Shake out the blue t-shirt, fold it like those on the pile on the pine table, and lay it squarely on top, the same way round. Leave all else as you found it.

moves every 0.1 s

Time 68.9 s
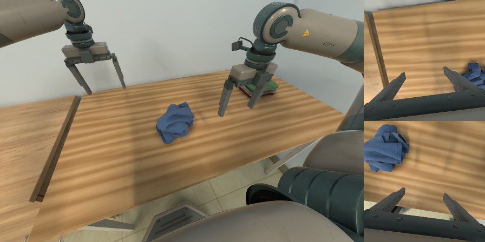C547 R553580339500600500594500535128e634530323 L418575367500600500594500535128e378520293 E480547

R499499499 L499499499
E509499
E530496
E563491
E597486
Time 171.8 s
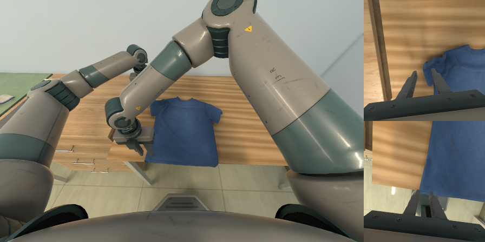C552 R461630306505600499600495500031e526520332 L450628392500600500600500509049e393568329 E500552

hold
hold
R499503499 L501503499500500499500
R497508499501499500500 L502508498500501498492
R494514499 L503515497500502497500
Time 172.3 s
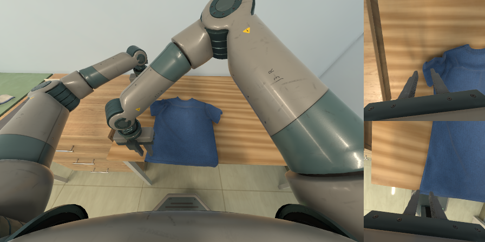C552 R460632306505600500600495500031e525520332 L450630392502600500600498509041e392569329 E500552

R493519499 L504520496500503496500
R494522500e492523503 L504523496
R497523499e496531506 L504524496500502498500
R498520499e500532507 L503521497
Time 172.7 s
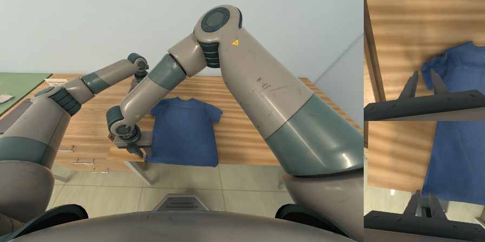C552 R458639306505600500600495501031e522526333 L451637391505600500600495506041e392574328 E500552

R500515499e503529507 L503516497
R500509499501500500500e503520505
Re502512503
hold
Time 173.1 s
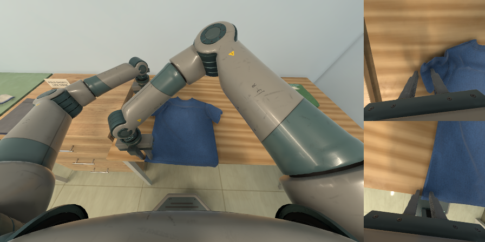C552 R458642306505600501600495501031e523533334 L452641390505600500600495506041e392576327 E500552

hold
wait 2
R501500499 L501500500
R501501499 L501501499
R501502499 L501502499
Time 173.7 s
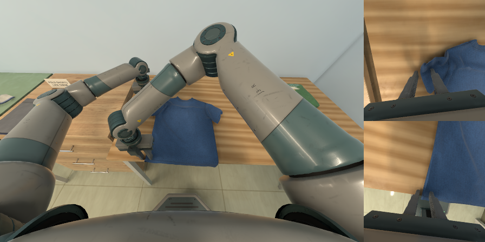C552 R458642306505600501600495501031e523534335 L452641391505600500600495506041e392576327 E500552

L501503499
R501502499 L501503499
L501503499
L501502499
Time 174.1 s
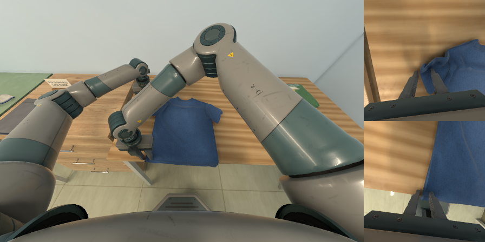C552 R458643306505600501600495501031e522534335 L452642391505600500600495506041e392577327 E500552

R501501499500500500495 L501502499500500500492
R502501499 L501502499
R503501499500500500494 L502501499500500500487
L502501499
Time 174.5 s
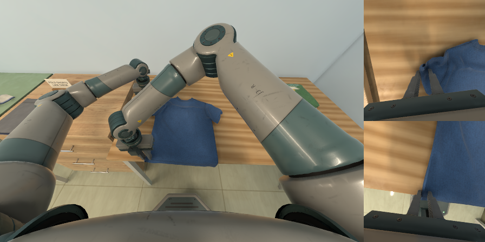C552 R458643307506600501600494501021e522534335 L452642391505600500600495506026e392577327 E500552

R502501500500500500492 L502502499500500500490
R503501500 L503502499500500500490
R503501500500500500496 L502502498500500501495
L503502498
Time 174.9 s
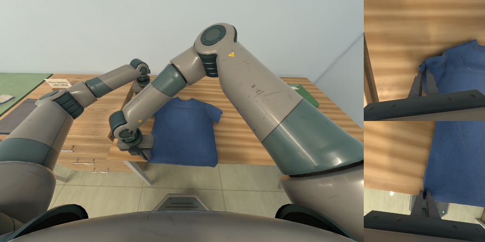C552 R459643307506600501600494501010e523534335 L453642391505600500600494506012e392577328 E500552

R503501499500500501496 L502502498500500501495
R503501499 L503502498
R503502499
R503501499 L503502498
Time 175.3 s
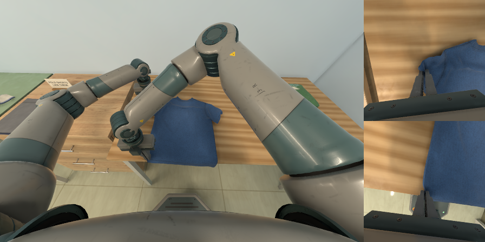C552 R459642307505600501600495501004e524534335 L453642391505600501600495506007e393577328 E500552

L503501498
R503501499
hold
R502501500500500500495 L502502499
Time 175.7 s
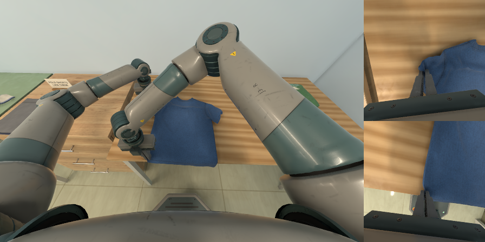C552 R460642306505600501600495501004e524534335 L454642391505600500600495506007e393577328 E500552

R502501500
hold
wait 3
R502499499500500501500 L502497498499500501500
R502496499500501502500 L502492498499500502500
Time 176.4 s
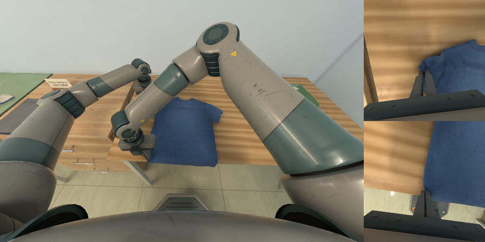C552 R460642307505600501600495501002e525534335 L454642391504600500600496506006e393577328 E500552

R503493499500501504500 L504487499499501503500
R504490499499501505500 L506482499500501504500
R505489499500500507500 L508478498500501505495
R506488499500500507500 L511477498500501505500
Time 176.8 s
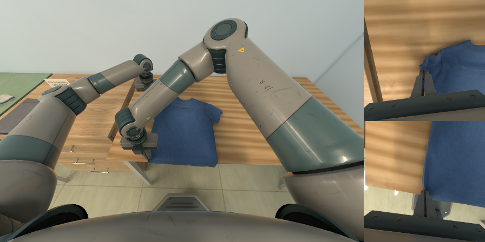C552 R461640306499600500600501500002e529532336 L455637390500600499600500505004e395574330 E500552

R508488499500501508500 L515477498500501506500
R510487499499501508500 L519477498500502506500
R513487499499501508500 L523477497500502507500
R516487499499501509500 L528477497499502507500
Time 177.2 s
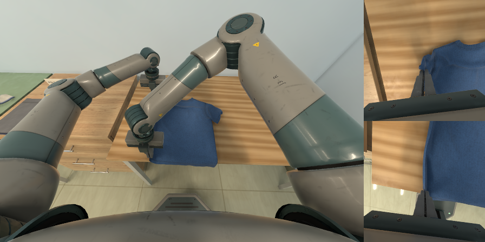C552 R464636306490599500599510499002e537530338 L461630390493600499600507503004e401570333 E500552

R518488498500501509500 L533479497499501507500
R520489498500501510500 L536481497499501507500e541479516
R521491498500500510500 L540485496500502508500e543474515
R523493498499501510500 L541488496500502508500e545476513
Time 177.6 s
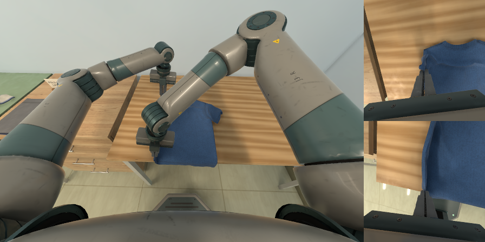C552 R470632306479598500598521499002e550529340 L473624389485599499599515501004e413564338 E500552

R524496498499501510500 L543492496500502508500e549481511
R524497498499501510500 L543496496500502507500e552483510
R522500498499501510500 L542501496500502507500e554486508
R521501498500501510500 L540505496500502507500
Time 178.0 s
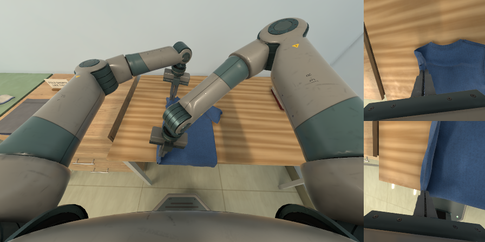C552 R477632306468595499595532497002e565533341 L486624388477597498597523499004e429558342 E500552

R520504498500501509500 L537509496500501507500
R518506499500501509500 L533512497501501507500
R515507499500501509500 L528515497501501507500
R512508499500501508500 L524516497500502506500
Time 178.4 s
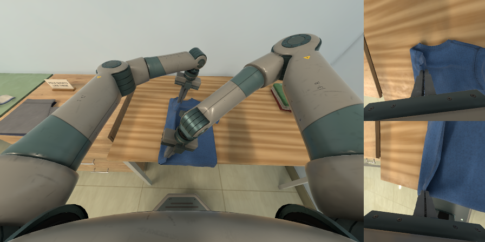C552 R483634306458591500591542496002e580540340 L497628387469595499595531498004e445558342 E500552

R510509499500500508500 L519518497500502506500
R508509498500500507500 L515518498500502505500
R506510498500501507500 L510518498500501505500
R504509498500501506500e523520494 L507517499500501505500
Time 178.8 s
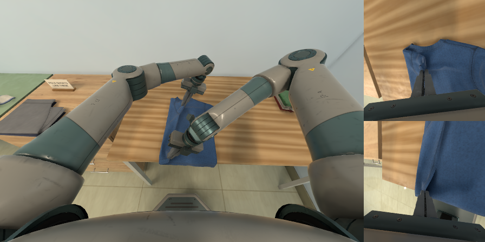C552 R485637306451587500587549495002e590549338 L502634387463593499593537496004e455562341 E500552

R502509499500501506500 L504516499500501504500e522510496
R501507499500500505500 L502514498501501504500e518507497
R500504499
R499502499500500502500 L500504498
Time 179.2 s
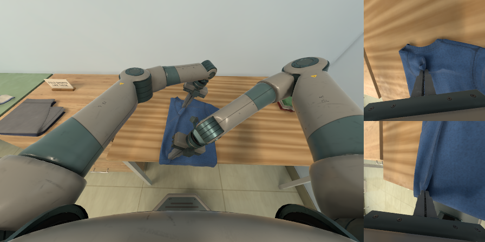C552 R486639306446584500584554495002e595554336 L503638387459591500591541495004e460563340 E500552

hold
hold
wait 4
R498500499 L498499499
R497500499 L497499499
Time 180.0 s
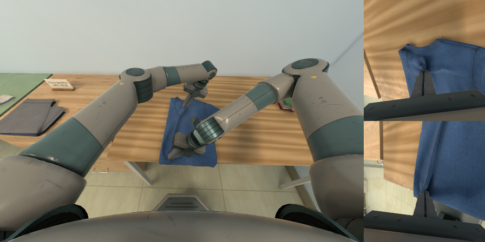C552 R486639306446584500584554495002e596555336 L503638387459591500591540495004e461564340 E500552

L497499499499500500500
R498499499
hold
hold
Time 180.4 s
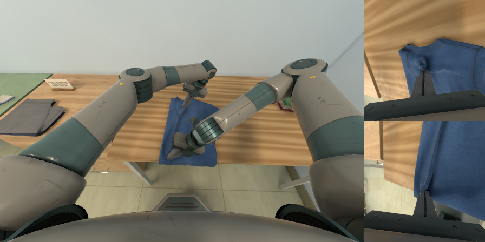C552 R485639306446584500584554495002e595555336 L503638387460591499591540495004e460564340 E500552

R502499499 L500499499
R505499499 L501499499
R508500499 L502499499
R508500499500500500510 L502499499501500500510
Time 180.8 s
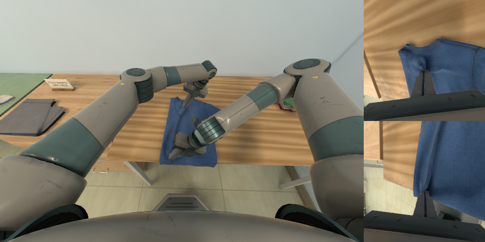C552 R487639306446584500584554495004e597555336 L503638387459591499591540495005e461564339 E500552

R506500499 L501499499501500500508
hold
hold
R499499499500500500503 L499499499500500500506
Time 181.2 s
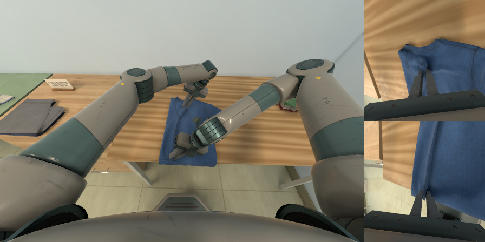C552 R488639306446584500584554495015e599555335 L504638387459591500591541495015e461564339 E500552

hold
L500499498
R501499499500500499500 L502499498500500499500
R504498499500500497500 L505498498500500497500
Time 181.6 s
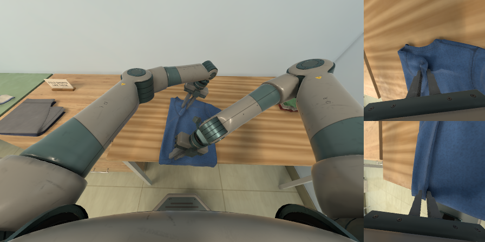C552 R488639306446584499584554495015e599554335 L504638387460591499591540495018e462564339 E500552

R508496499500500494500 L511498499500499494500
R511494498501499490500 L516497499500499491500
R515492499501498486500e477457507 L521497499501499488500
R518489499501498483503e471447507 L524495499501499487500
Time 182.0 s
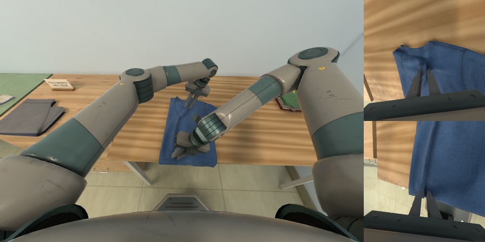C552 R492638306453589500588546496015e595547336 L509638387467594499594533496018e461564339 E500552

R521485501501498481500 L525493499501498486500
R525481503501499480500 L526488498501498485503
R529476507500498479500 L525480497501498485500
R531472511500498479506 L522471495501498485503
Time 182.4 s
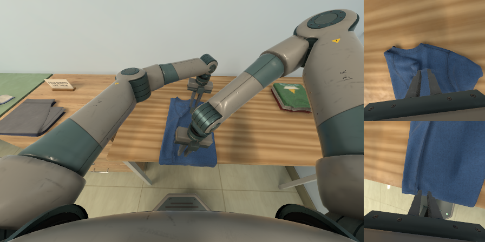C552 R501632307476597500597524498024e586528337 L518634387485599500599515499024e458564340 E500552

R533469516500498479500 L518460492501498485500
R532468518501498480500 L514456489501498486500
R524476514501499486500 L508465491500499489500
R512486507500499492500e496481493 L504480494
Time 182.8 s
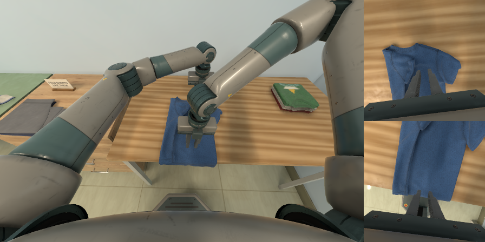C552 R511623313495600500600505500024e583510332 L523622384499600501600501500024e450560342 E500552

Le498495501
hold
hold
hold
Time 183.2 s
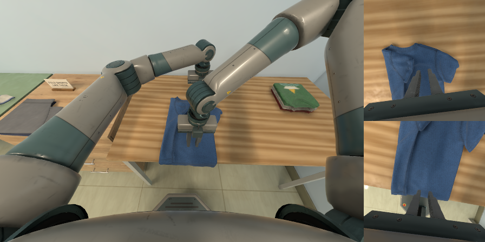C552 R511622313497600500600503500024e581508331 L523621384500600500600500500024e449558342 E500552

hold
R506499500 L493500501500503500497
R513498501 L487501503500506500494
R523497503 L477504505500510500500
R530497504500500499503 L471506507500513500495
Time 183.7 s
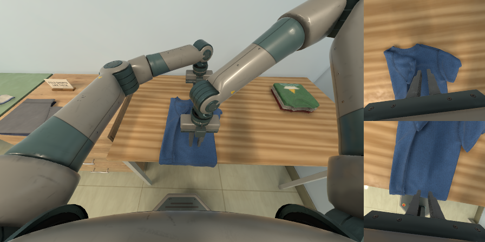C552 R514622313497600500600503500024e586508331 L521621385500600500600500497018e446559342 E500552

R535497504e538499487 L467508507500515500500
R537497504e539497484 L466510508500516500497
R537497505e540499483 L467512507500516500500
R537497506 L469513507501516500500
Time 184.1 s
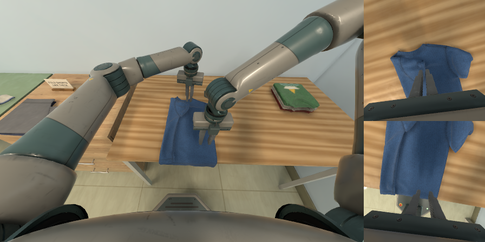C552 R526621316497600500600503500027e599507326 L509625388500600500597500478010e437561342 E500552

R537497507501500499500 L471514507501514500500
R537498507e544512481 L472515507500512500500
R536498507e547520480 L473518506
R536499508e549526479 L475520505500504500503
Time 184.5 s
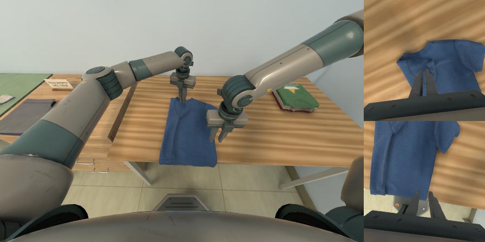C552 R539620318498600500600502500027e613510319 L500630391500600500593500464010e430564341 E500552

R536498509e547523476 L482524503500501500503
R536498511500500499503 L490525501500500501495
R535498511e539519475 L501522497
R535498513500500500500e538521473 L510516494
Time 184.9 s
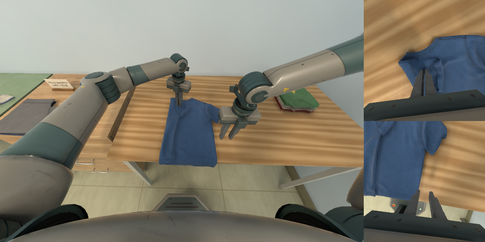C552 R551620322498600500600502501030e628517311 L496638391500600500593500463005e428568340 E500552

R534499514e537522473 L520509491501500500500
R534499517500501501500e530517474 L526504488
R532499518 L531501486500500499497
R530499520 L533499485
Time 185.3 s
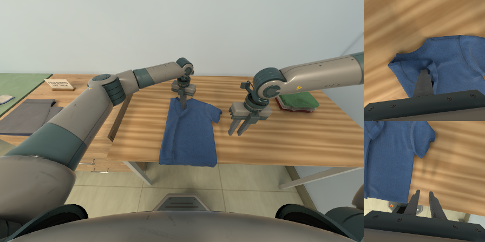C552 R562620327497600500600503500030e639523302 L503641388500600500593500463000e432570340 E500552

R529500522 L534498485500500500507
R527500524501500500503 L535496485500500500509
R525501525 L532494484500497500500
R521501525 L528490483500492500505e521495500
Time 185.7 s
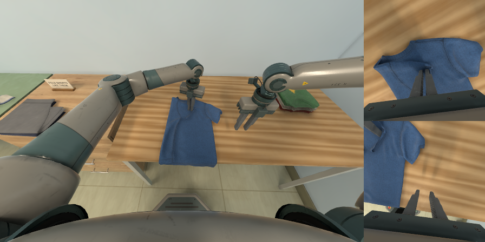C552 R571620335496600500600504500033e644526296 L515640384500600500593500464008e441570341 E500552

R518502526500500500500 L524483482501488500500
R514502526500500501500e499502502 L519476482501486500503
R510502523 L514474484500487499500
R507501518 L509477487500489499500
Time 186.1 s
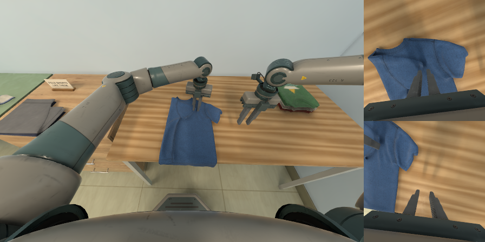C552 R576621343495600500600505500033e645527296 L521635379499600501597501475016e445567341 E500552

L504484492
hold
R499499501
hold
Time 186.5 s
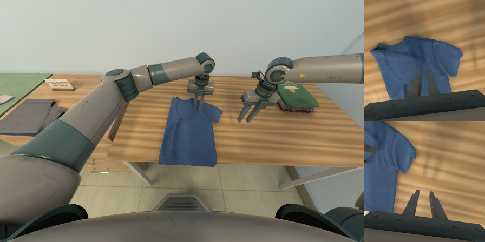C552 R577621347495600500600505500033e644527296 L523630377500600501599500483016e445565341 E500552

hold
hold
R501499501 L499496489500499500500
R502499504 L499493479500498501504
R504500508 L500490463500497501500
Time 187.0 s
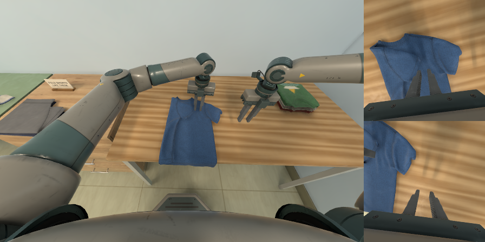C552 R578621347495600500600505500033e644527296 L523630374500600501599500484020e444565341 E500552

R504500512 L500488452499496501500
R504501515 L501488444499495501500e492500500
R502502518 L500489442499495501505e494500500
R500503519 L501493442499495501500e498501500
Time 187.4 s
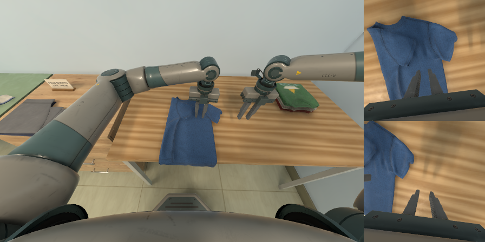C552 R579622353495600500600505500033e643528298 L524626356499600501599501489025e441565341 E500552

R498503521501502500500 L502496442499495501503
R494504523501504500500 L506499442499495502500
R489504525500506500500 L511501442499495502500
R483505526500507500500 L516503442499495502500e525498499
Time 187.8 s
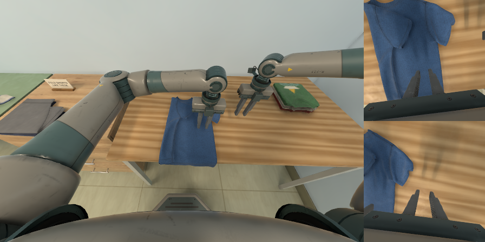C552 R577624361495600500600505495033e639528303 L526625337497600500600503495028e443567341 E500552

R479506527500508500500 L518505443499495502504e529492499
R476507528500507500500 L520506444500495502500e533492498
R475509528500506500500 L520507444e535499496
R472512529 L520509445
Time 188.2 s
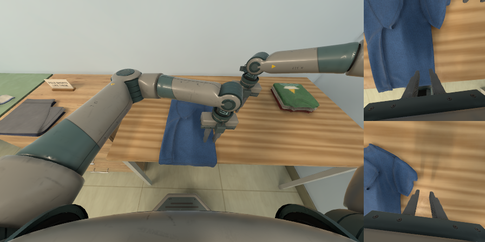C552 R570627370495600499599505488033e631529312 L533628319495600501600505500032e453565341 E500552

R471513529501502500500 L520511447499499500500
R473512524e470508526 L517510456
R478509519e477507519 L513508466
R486505510e485504512 L508505479
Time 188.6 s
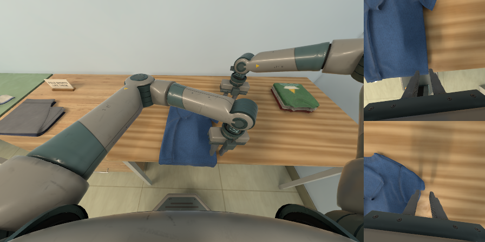C552 R562631378495600500599505487033e622532321 L538631306494600500600506501032e464568338 E500552

Re492502506
hold
hold
hold
R499502500 L499502500
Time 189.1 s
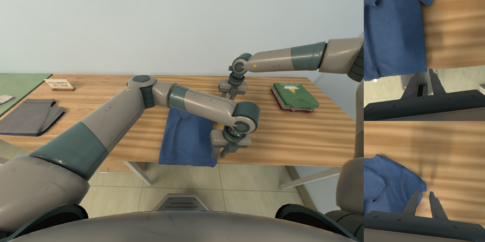C552 R561631379495600500599505487033e620531322 L539632304495600500600505501032e465569338 E500552

R499506500 L499506500
R498512500 L499512500
R498516500 L499516500
R497519501 L499518500
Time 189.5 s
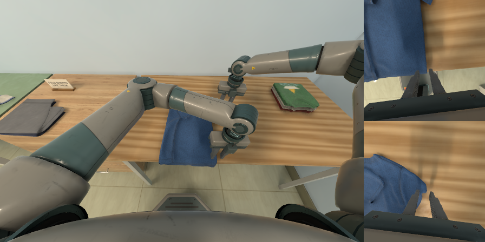C552 R561635379495600500599505487033e619534323 L539635304495600499600505501032e465571337 E500552

R497519501 L498518500
R497516501 L499515500
R498512500 L499512499
R499506500 L499507499501500500500
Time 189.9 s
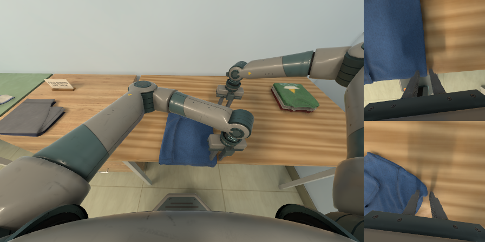C552 R560640380495600500599505487033e618537324 L539641304495600499600505501032e464574337 E500552

hold
hold
hold
hold
R499500499
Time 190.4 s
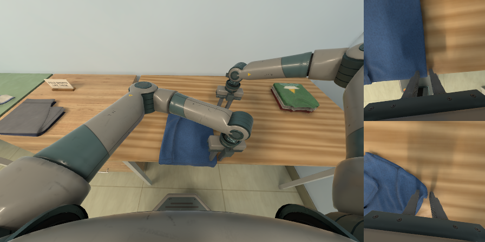C552 R560641380495600500599505487033e618538324 L539642305494600500600506501032e465575337 E500552

R499501499 L499501499
R499502499
R499502499 L499502499
R499502499 L499502499
